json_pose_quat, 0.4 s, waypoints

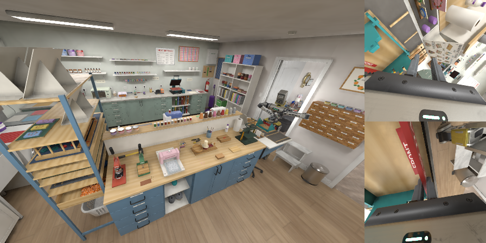R 245 97 60, 4 23 -97, -99 17 0, 8. L 485 90 289, 31 -63 -71, 51 -52 69, 30. Base. Camera 2803 784 1199, -50 -71 -49, -84 55 5
{"right": {"position": [0.245, 0.097, 0.060], "rotation": [0.091, -0.640, 0.759, 0.077], "gripper": 0.008}, "left": {"position": [0.485, 0.090, 0.289], "rotation": [0.380, 0.870, 0.312, 0.041], "gripper": 0.030}, "base": [0.000, 0.000, 0.000]}

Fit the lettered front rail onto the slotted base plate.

{"right": {"position": [0.245, 0.097, 0.054], "gripper": 0.000}, "left": {"rotation": [0.379, 0.870, 0.312, 0.040]}}
